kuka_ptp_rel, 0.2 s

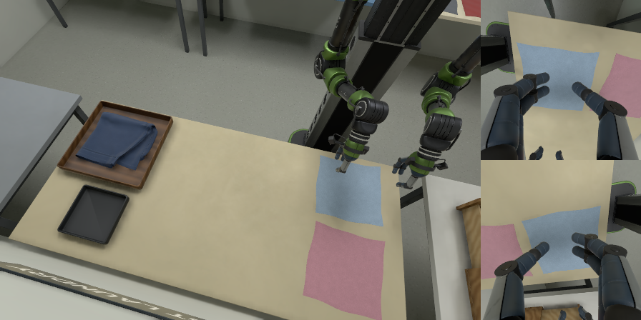R joints -21 -5 121 -16 -78 -158, 460 -110 195, 0 0 -100, -100 6 0, 34, tips 0 -27 146, 12 25 147, -12 25 147. L joints -20 -5 120 -14 -78 -159, 462 109 194, 0 -1 -100, 100 4 0, 34, tips 0 26 145, 12 -26 147, -12 -25 147. Torso joints 741. Base. Camera 974 -395 1016, -46 -9 -88, -24 97 3

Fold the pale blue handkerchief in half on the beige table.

R: PTP_REL {A1 -0.03, A2 0.09, A3 -0.03, A4 -0.02, A5 -0.07, A6 0.01}
R: GRIP(34.2)
L: PTP_REL {A1 0.08, A2 0.07, A3 0.05, A4 0.05, A5 -0.10, A6 -0.10}
L: GRIP(34.1)
SET_torso({t1 -18.2})
